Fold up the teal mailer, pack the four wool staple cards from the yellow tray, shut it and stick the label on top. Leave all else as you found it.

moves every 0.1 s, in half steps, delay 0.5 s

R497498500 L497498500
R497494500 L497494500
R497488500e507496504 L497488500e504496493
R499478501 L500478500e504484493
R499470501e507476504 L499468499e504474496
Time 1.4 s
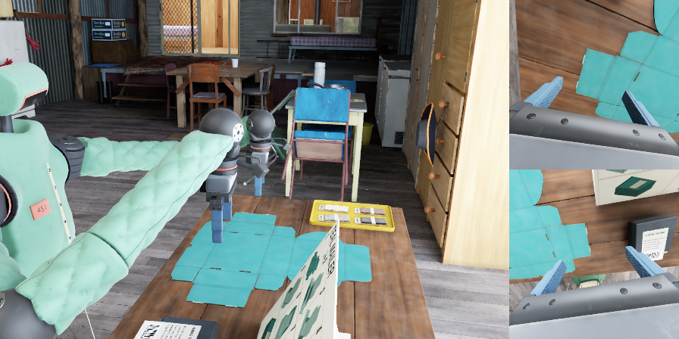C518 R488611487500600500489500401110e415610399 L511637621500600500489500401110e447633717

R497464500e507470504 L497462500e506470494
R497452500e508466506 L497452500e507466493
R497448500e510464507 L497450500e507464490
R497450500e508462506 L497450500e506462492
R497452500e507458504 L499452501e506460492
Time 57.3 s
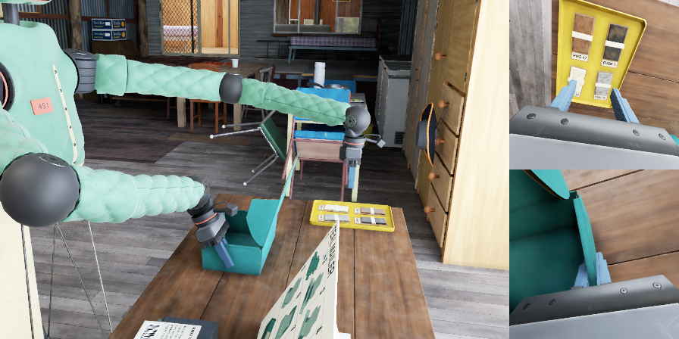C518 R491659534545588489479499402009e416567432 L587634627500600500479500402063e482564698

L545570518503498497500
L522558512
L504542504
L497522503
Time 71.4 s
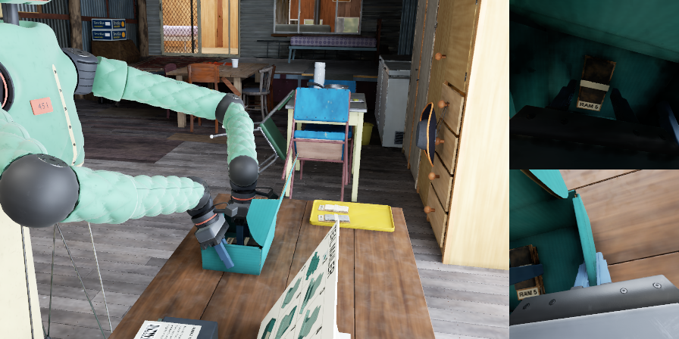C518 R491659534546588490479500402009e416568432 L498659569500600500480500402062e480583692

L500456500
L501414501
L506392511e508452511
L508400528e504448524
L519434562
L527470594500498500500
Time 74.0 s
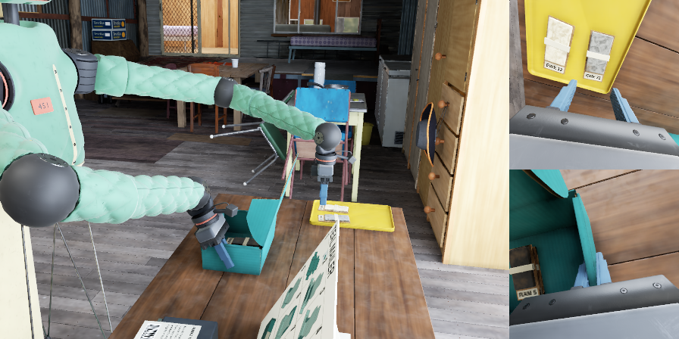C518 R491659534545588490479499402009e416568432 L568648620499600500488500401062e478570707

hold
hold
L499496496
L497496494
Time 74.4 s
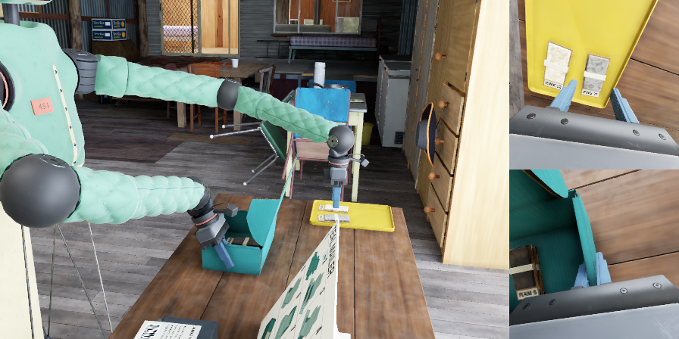C518 R491659534545589490479499402009e416568432 L574649619499600500488500401062e479570702

hold
hold
L497496500500498500500
hold
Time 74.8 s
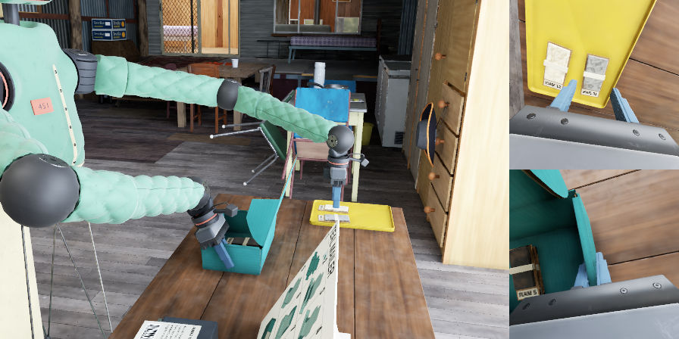C518 R491659534545589490479500402009e416568432 L574648619500600500487500401062e480570702

L497508500500500500496
L496532501
L494548503
L494550503
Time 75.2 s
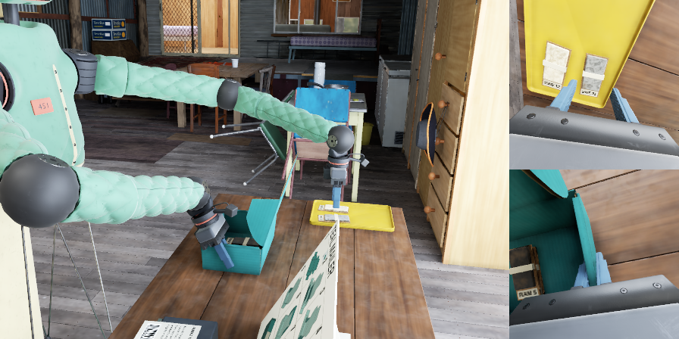C518 R491659534546588490479500402009e416568432 L574648619500600500488500401062e480570702

L497538500
L496530499
L496516499
L499504499
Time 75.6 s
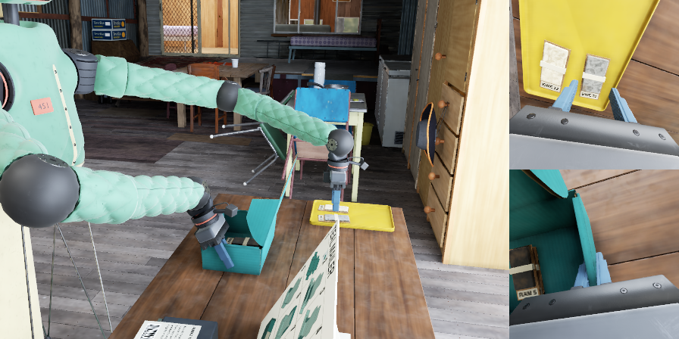C518 R491659534546588490479500402009e416568432 L573655619499600500488500401058e479573701

hold
hold
L497496500501500499483
hold
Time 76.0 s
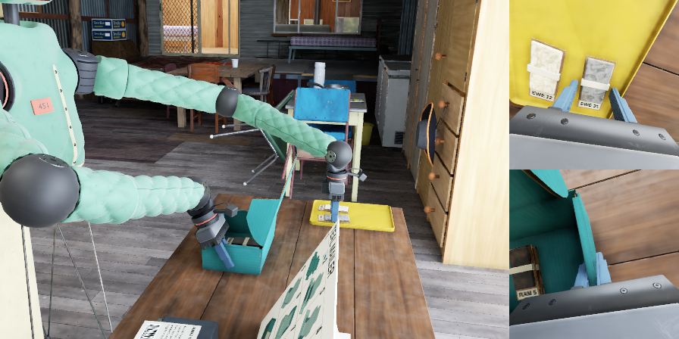C518 R491659534546588490479500402009e416568432 L573662619499600500488500401058e479577700

hold
hold
hold
hold
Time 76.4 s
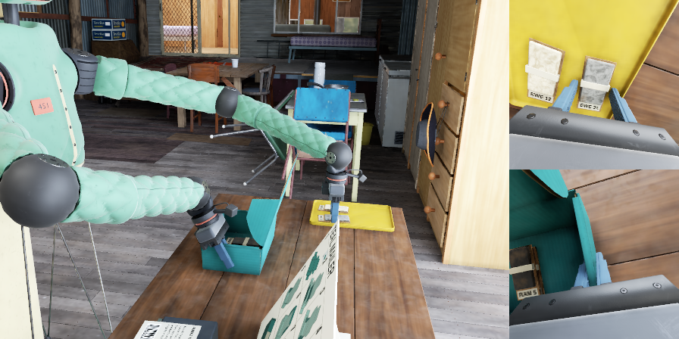C518 R491659534546588490479500402009e416568432 L573662619500600500488500401058e479577700

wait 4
L497496500
hold
hold
hold
L496460499e509484489
L487424498500502500500
L462412501
L429426505499504501500
L407446505e480484548
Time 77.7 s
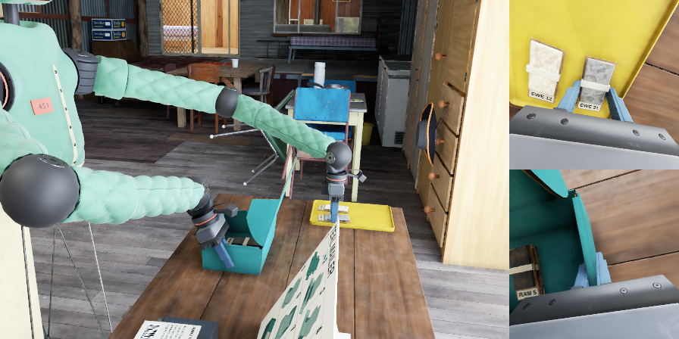C518 R491659534546588490479500402009e416568432 L573662620500600500488500401049e479577700

L394464506501502501500e475490549
L388472506501502501500e474494548
L390474504e473496546
L387474501500502503500e474492542
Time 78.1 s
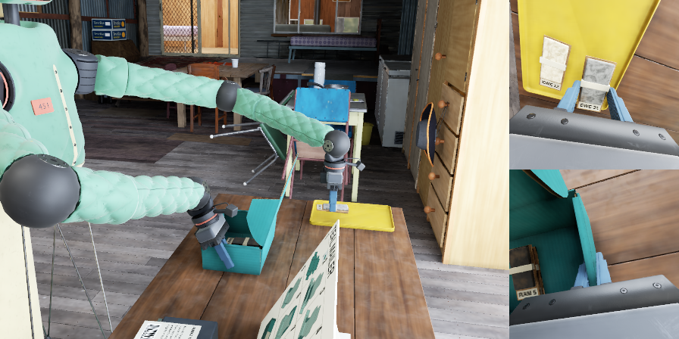C518 R491659534546588490479500402009e416568432 L568648620501600500487500401049e476570709

L390476496e477498534
L391476483499502501500e483496525
L397478466
L406482441501504501500
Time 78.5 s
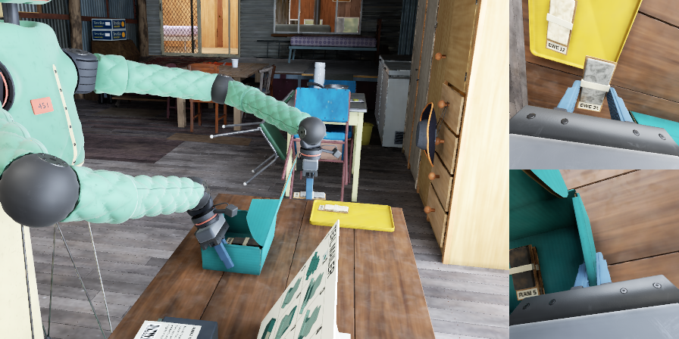C518 R491659534545588490479500402009e416568432 L549642621501600500485500401049e471567720

L419488420
L438494402
L453496398499502501500e546516424
L460498393e549514413
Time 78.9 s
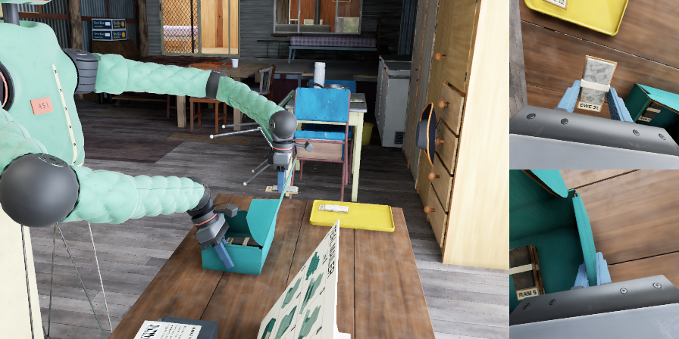C518 R491659534545589490479500402009e416568432 L526637620501600500484500401049e465565730

L465498392500502500500e549516407
L466500391500502500500e546520402
L467504395e539524406
L471532413499502499500e529532413
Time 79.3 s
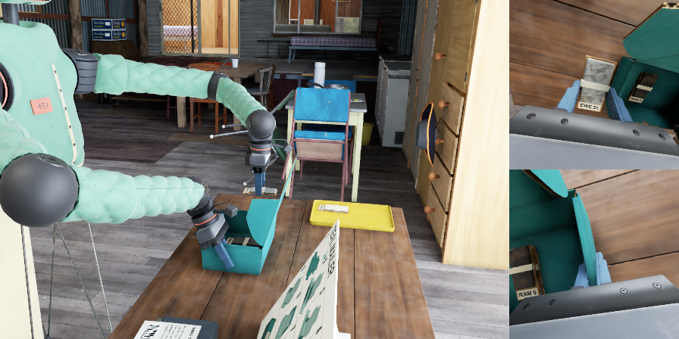C518 R491659534546588490479500402009e416568432 L509634603500600500482500402049e471567720

L481564440e515544438
L490580470e503546460
L497580491
L500566500
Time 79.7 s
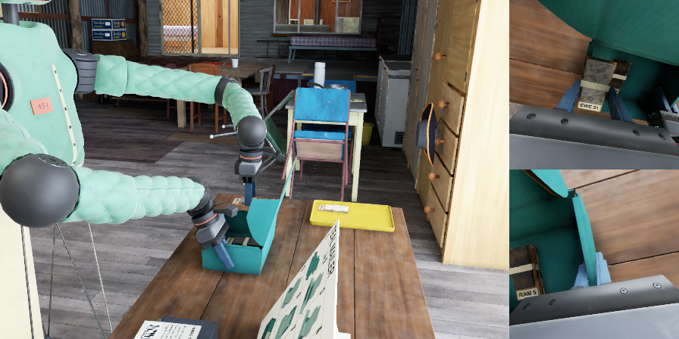C518 R491659534546588490479500402009e416568432 L502635580499600500481500402049e480570701

L499546501500502500514
L499522501500500500513
hold
L497498500
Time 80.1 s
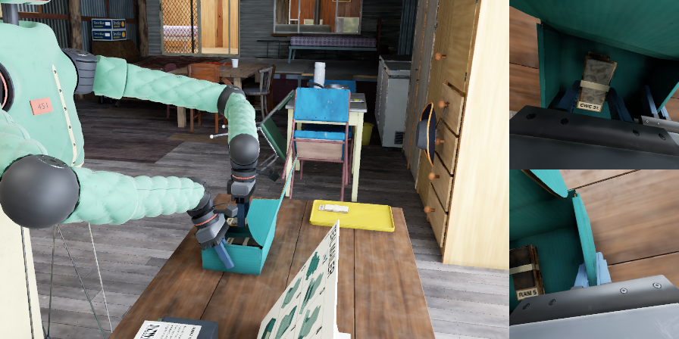C518 R491659534546588490479500402009e416568432 L498646569500600500480500402049e482576693

hold
hold
hold
hold
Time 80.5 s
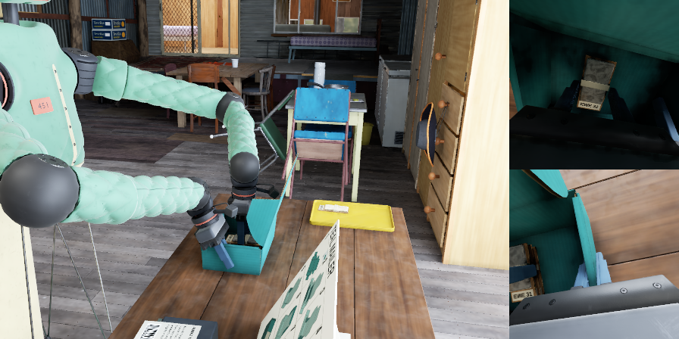C518 R491659534546588490479500402009e416568432 L499657569499600500480500402062e481582692

L500498503
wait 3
L499458499
L500418500e511464497
L505398514e508452511
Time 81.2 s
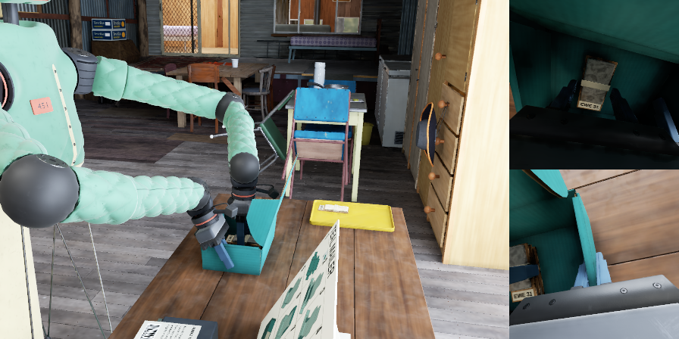C518 R491659534546588490479500402009e416568432 L499657569500600500480500402062e480582692

L509410535e500458528
L519442568500502500500e485470554
L526474595e472482575
L528494609e464488583
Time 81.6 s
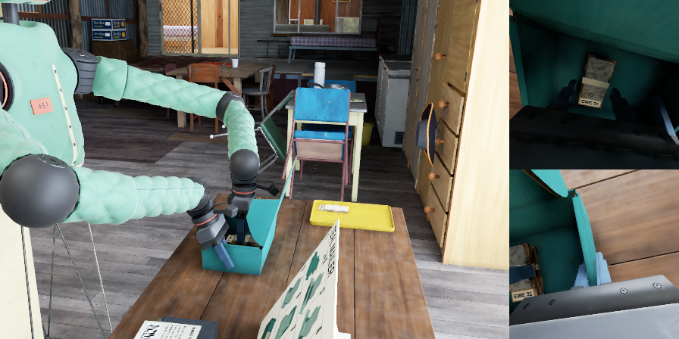C518 R491659534546588490479500402009e416568432 L499649569500600500480500402062e481578693

L530496608e462488576
L531496606
L534498606500502500500
L541502602
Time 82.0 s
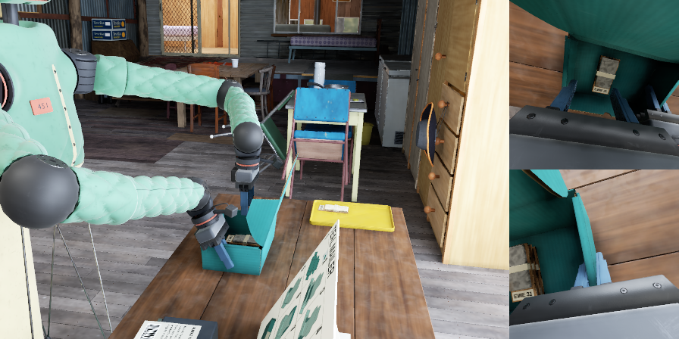C518 R491659534546588490479500402009e416568432 L502637579500600500479500402062e480571701

L553504594
L567506583e481494527
L581508575503502500500e493490513
L588512556
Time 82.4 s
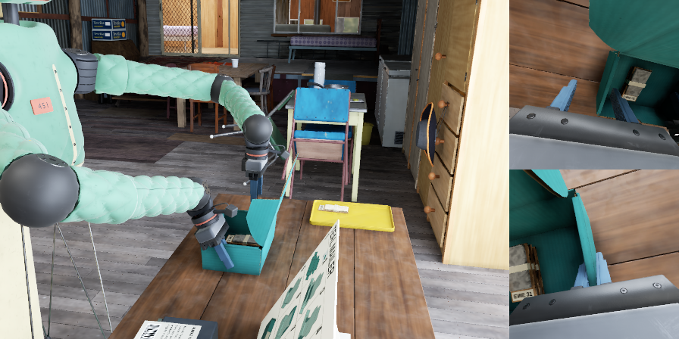C518 R491659534545588490479499402009e416568432 L510636605500600499478499402062e469567724

L594516545501502499500
L599516535
L604516532
L603516528501502499500e533508451
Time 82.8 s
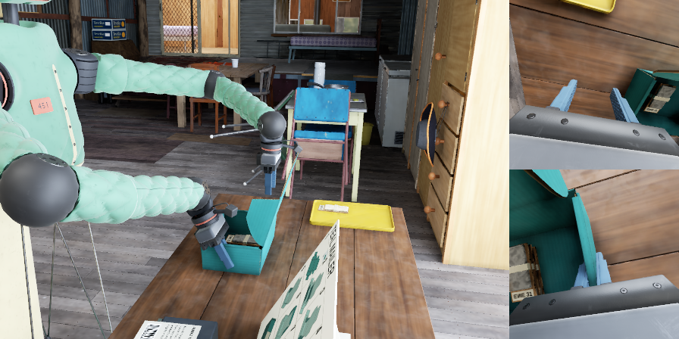C518 R491659534545588490479499402009e416568432 L522638621500600499478499402062e463566732

L603516528
L600514525500502497500
L599516527
L585514524500502497500
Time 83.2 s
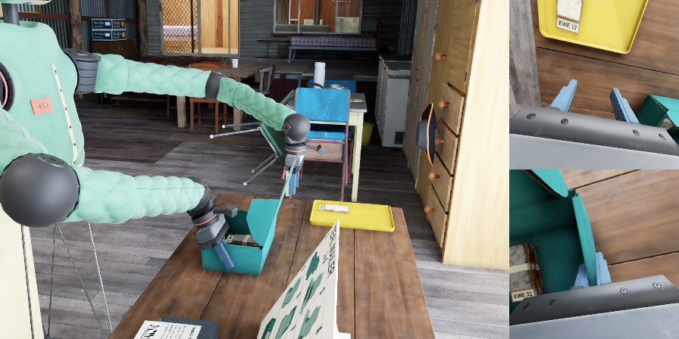C518 R491659534545588490479499402009e416568432 L545642632499600500477500403062e466566728

L568510518e533508440
L539504509e525506454
hold
hold
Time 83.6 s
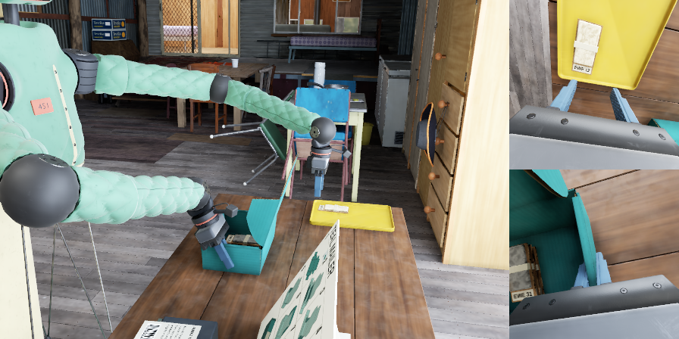C518 R491659534545588490479499402009e416568432 L567647638499600500475500403062e471568719

L496494499500500500500
hold
hold
hold
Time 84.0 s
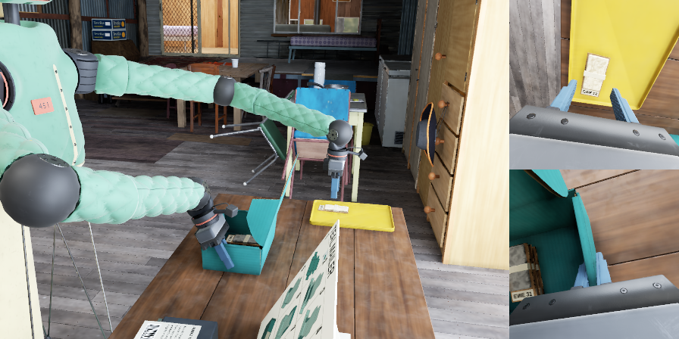C518 R491659534545588490479499402009e416568432 L577649641500600500474500403062e475568713

hold
L497496497
hold
L497496497
L497496497
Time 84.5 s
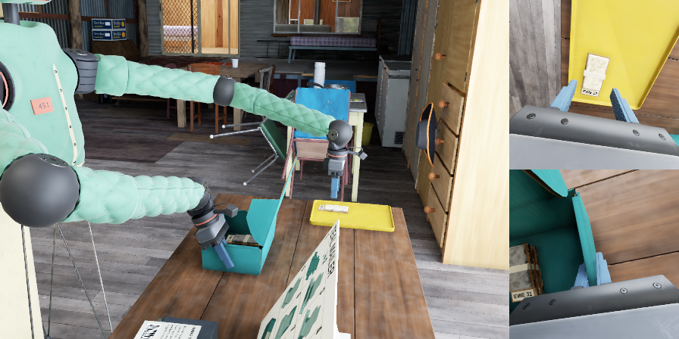C518 R491659534545589490479500402009e416568432 L577648641500600500474500403062e475568713

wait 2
L497518500500500500497
L496542501
L496552501
L497544500
L497532500
L497524500
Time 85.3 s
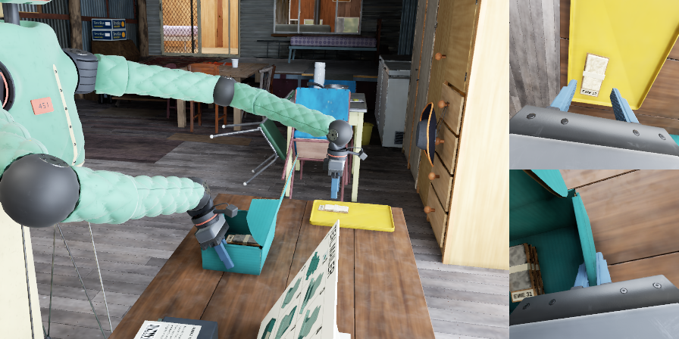C518 R491659534545589490479500402009e416568432 L577649640500600500474500403062e475568713

L499508499
hold
L497496500
L497496500501500499482
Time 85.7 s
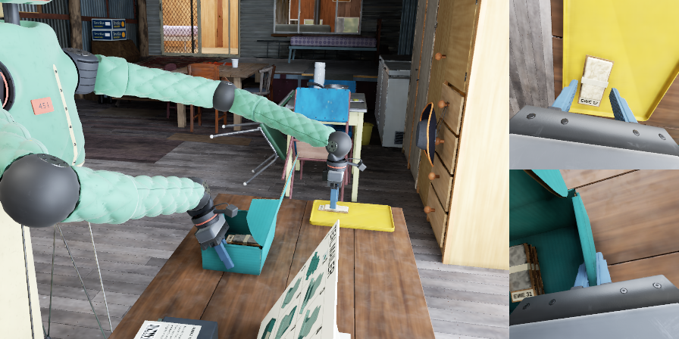C518 R491659534545589490479500402009e416568432 L577659641499600500474500403059e474573711

hold
hold
hold
hold
hold
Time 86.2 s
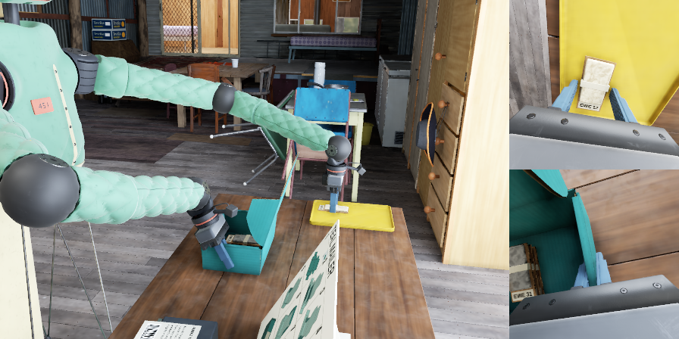C518 R491659534545588490479500402009e416568432 L577662641499600500474500403059e474575711

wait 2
L493458499e509486492
L484422496500498500500e503472506
L458410488e496468521
L425426478e487474532
L404446471
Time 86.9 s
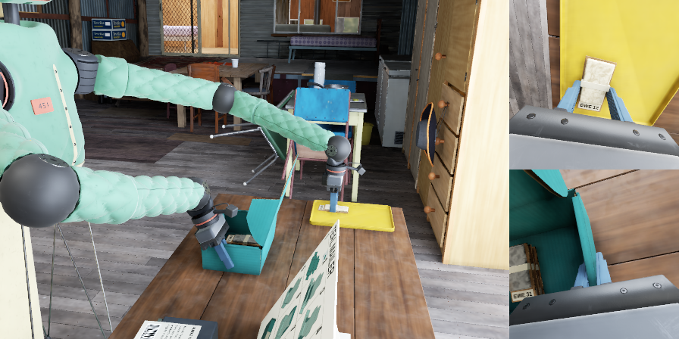C518 R491659534545588490479500402009e416568432 L577662641500600500474500403049e474575711

L393464468499498501500
L390474468
L389476466e481496527
L387476465e486496520
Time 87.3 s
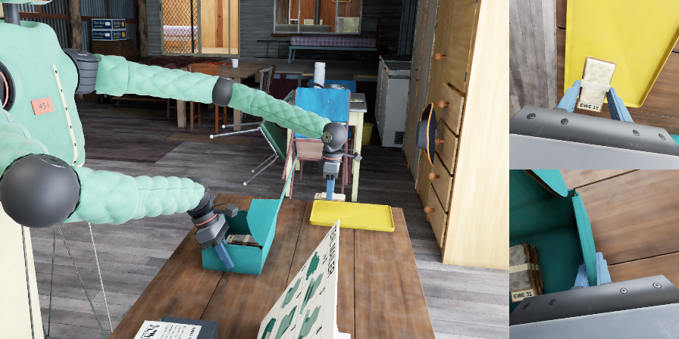C518 R491659534545589490479500402009e416568432 L568647639501600500475500403049e472567719

L386474463501498501500e487494518
L389478455
L397478444
L408484428500498503500
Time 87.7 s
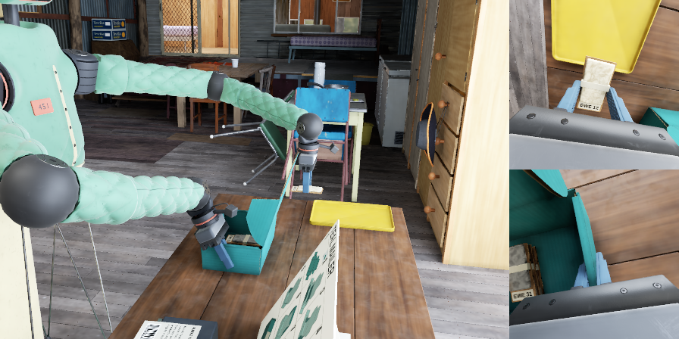C518 R491659534545589490479500402009e416568432 L549641633501600500476500403049e467566727

L419486417e529510461
L430490403e542512440
L446494396e548514428
L453498389500498500500e552520413
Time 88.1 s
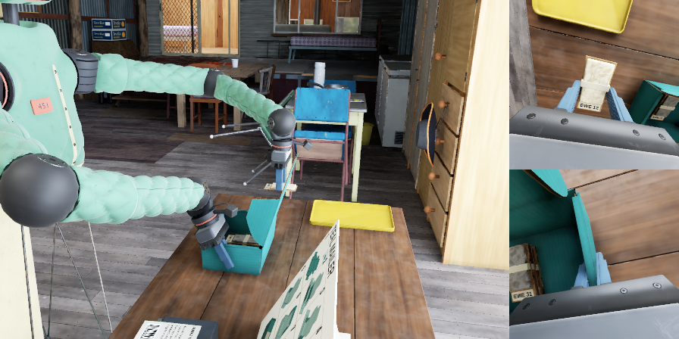C518 R491659534545589490479500402009e416568432 L526636625501600500477501403049e462564733

L462498389e551520409
L465498386e549522402
L465502389e545522400
L467520401e536526406
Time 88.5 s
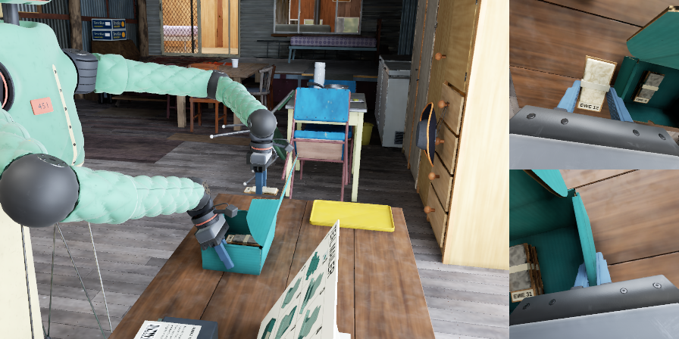C518 R491659534545589490479500402009e416568432 L509634604500600500478500402049e469566723

L473542415497498500500
L484566446
L495578483
L499572501
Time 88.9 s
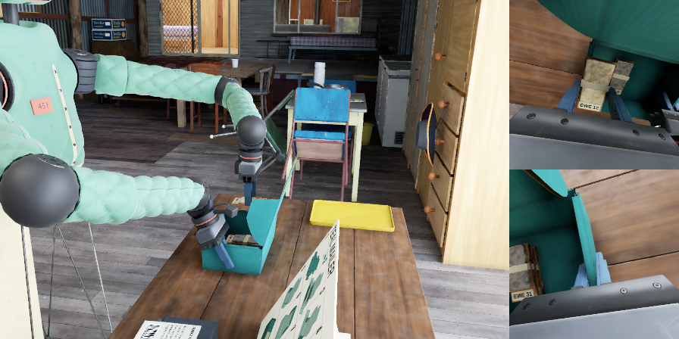C518 R491659534545589490479500402009e416568432 L502635584500600501479501402049e477568709

L500550503500500500514
L499524501501500499513e502510487
hold
hold
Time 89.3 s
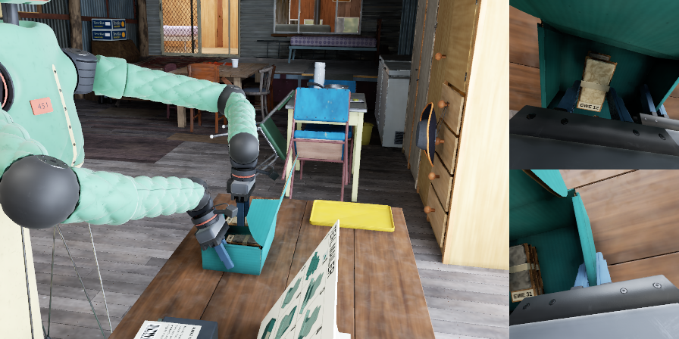C518 R491659534546588490479500402009e416568432 L498648569499600500480500402049e481577693

hold
hold
hold
hold
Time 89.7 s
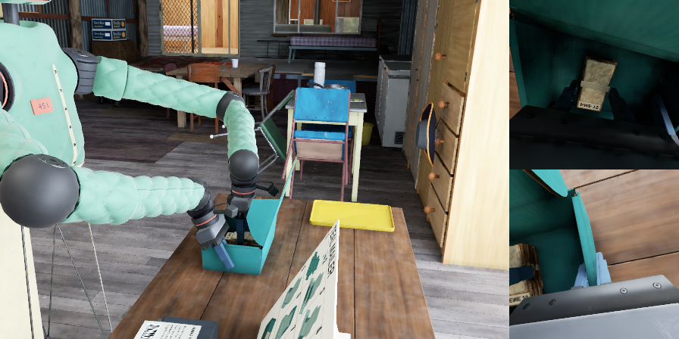C518 R491659534545589490479500402009e416568432 L498655569500600500480500402063e481580692

hold
hold
L499498501
L500500503
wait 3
L499464499
L499428499499502499500
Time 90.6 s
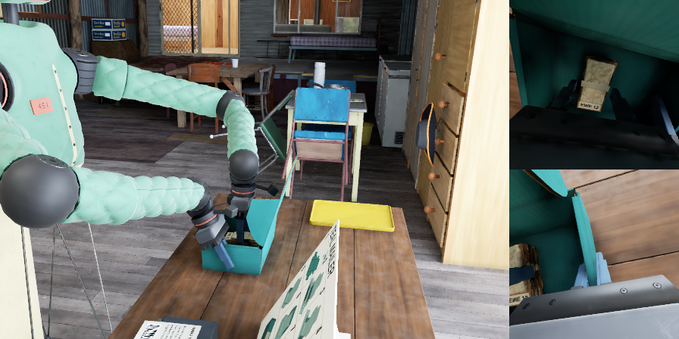C518 R491659534545589490479500402009e416568432 L498655569500600500480500402062e481580692

L504406507496506496500
L508406520490512493500e497460534
L518430536486518489500e485468556
L525456546482524484505e474480570
L525476551480526483500
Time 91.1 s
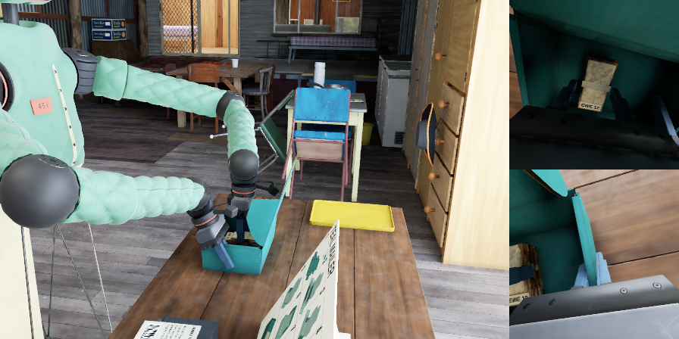C518 R491659534545589490479500402009e416568432 L498653569500600500480500402062e481579693

L525482548479526481500
L525484548479528481500
L523482547479528481503
L523482547479526481500
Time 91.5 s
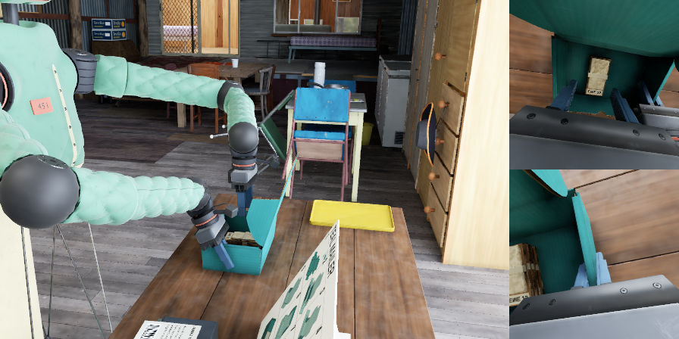C518 R491659534545589490479500402009e416568432 L501634574506599492469494405062e478570705

L522482546480526483500
L523482547480526483500
L522482546479526481504
L522482546479526481500e453492555
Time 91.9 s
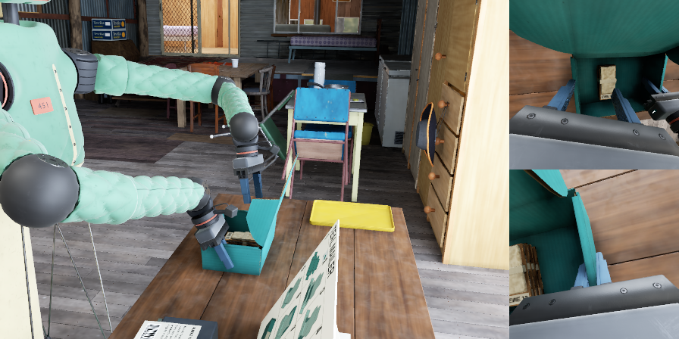C518 R491659534545589490479500402009e416568432 L507631583515596477452487413067e471569719

L524482544479528481500
L529482536479528481500
L538486519480524483500
L550496477486516489500
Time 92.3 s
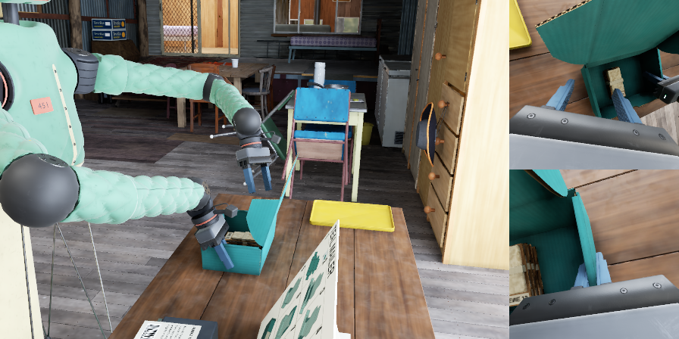C518 R491659534545589490479499402009e416568432 L512628593521589460434482427070e460568735

L557508438494508494496
L553512423e567524423
L543508430500500500468
L512502455
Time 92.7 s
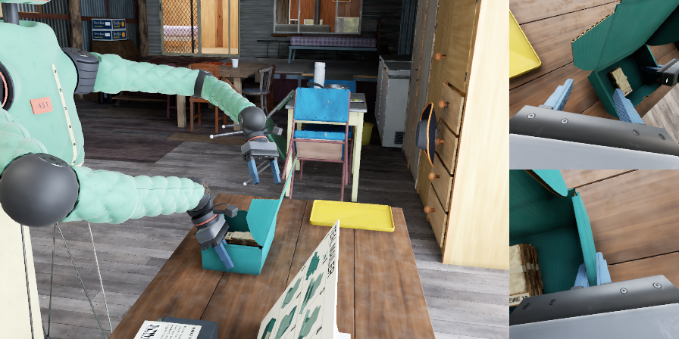C518 R491660534545589490479499402009e416568432 L519624603522577440417483447074e448567748

L482496476500498500467
L468492484501496499500
L470492484501492499500
L479494487504482499497
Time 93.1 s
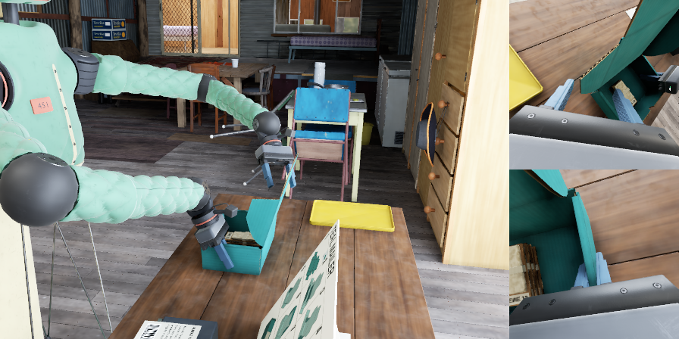C518 R491660534545589490479500402009e416568432 L531626592521574436414483452060e459571736

L487496493507472499500
L490496496509466497500
L492498497509464497500
L494496497509464497500e519510473
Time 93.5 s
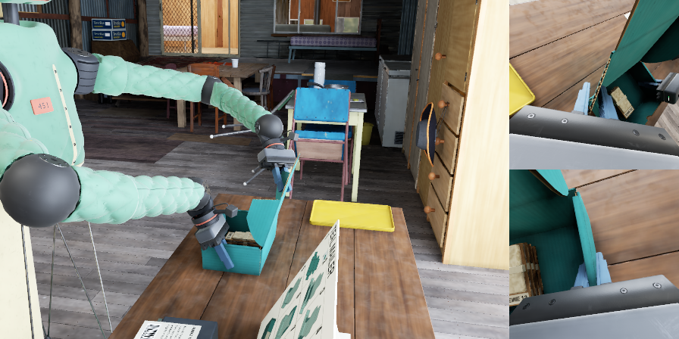C518 R491660534545589490479500402009e416568432 L528626587522574436415483451017e460571734

L490494498507470499514
L462488504504482499500
L432484505503492500530
L422480489
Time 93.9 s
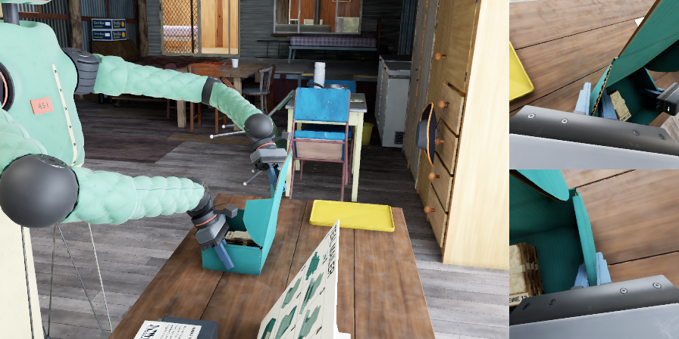C518 R491660534545589490479500402009e416568431 L526625586533576443424486437014e460572733

L431482461500500500521e520508469
L451490433e537516444
L478496421e546518430
L504502424
